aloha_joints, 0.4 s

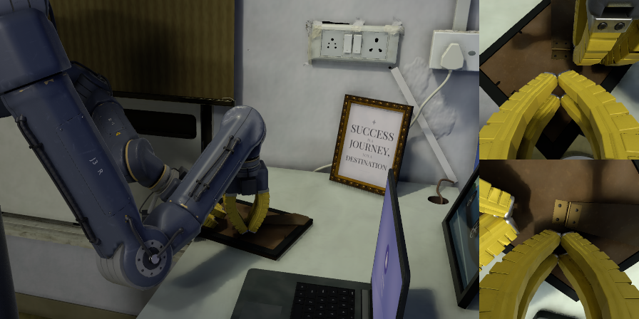R joints 12 17 -5 111 136 153 72, 488 -304 22, 8 3 -100, 81 -58 5, 0. L joints 54 -4 -108 96 29 -90 116, 463 -237 31, 66 -38 -65, -50 -86 0, 0. Camera -249 -1014 571, 66 66 -35, 71 -70 1
[0.948, -0.062, -1.891, 1.679, 0.498, -1.570, 2.026, 0.00, 0.206, 0.291, -0.082, 1.929, 2.369, 2.679, 1.265, 0.00]

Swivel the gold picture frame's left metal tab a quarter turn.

[0.921, -0.064, -1.913, 1.626, 0.454, -1.515, 2.020, 0.00, 0.195, 0.267, -0.061, 1.914, 2.366, 2.640, 1.261, 0.00]
